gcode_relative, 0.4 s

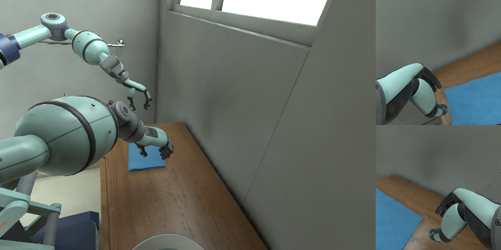R 589 -161 132, 4 25 -97, 100 0 4, 39, tips 15 20 124, 21 74 125, 4 74 125, -12 74 122. L 603 167 122, 3 -24 -97, -100 -1 -3, 39, tips 15 -20 124, 21 -74 125, 4 -74 125, -13 -74 122. Camera 473 -627 548, 37 76 -53, 92 -37 11

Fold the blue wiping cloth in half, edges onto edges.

T1 G91 G1 X26.0 Y47.6 Z-39.5 A-1.6 B-7.8 C-0.3 S68.6
T1 M100 (thumb) -0.1 -12.2 0.1
T1 M100 (index) 0.0 12.5 0.1
T1 M100 (middle) 0.0 12.5 0.1
T1 M100 (ring) 0.0 11.8 0.1
T2 G91 G1 X36.3 Y-39.4 Z-36.4 A1.7 B-8.2 C-0.2 S68.6
T2 M100 (thumb) -0.1 12.1 0.0
T2 M100 (index) 0.0 -11.7 0.1
T2 M100 (middle) -0.1 -12.5 0.1
T2 M100 (ring) 0.0 -11.7 0.1
